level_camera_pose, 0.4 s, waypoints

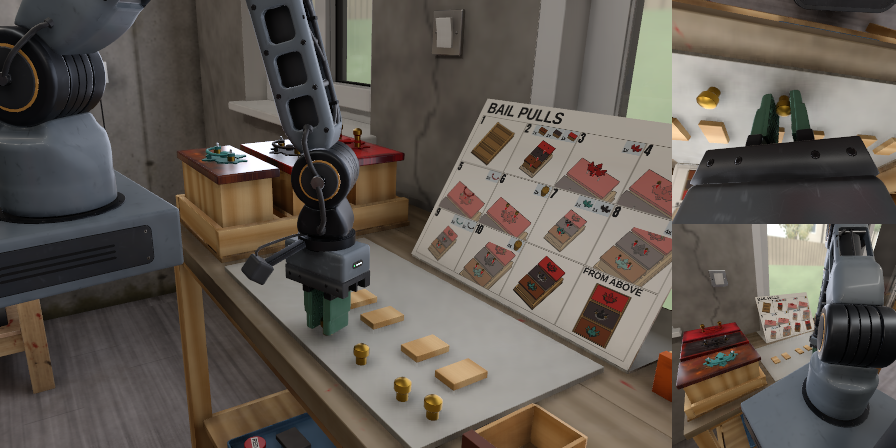R -11 346 654, 0 100 0, -76 0 65, 17. Base. Camera 376, 0 32 95, 100 0 0
R497586413500600500424500565017 B500500500

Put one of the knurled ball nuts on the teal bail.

R492571425500600500406500533000
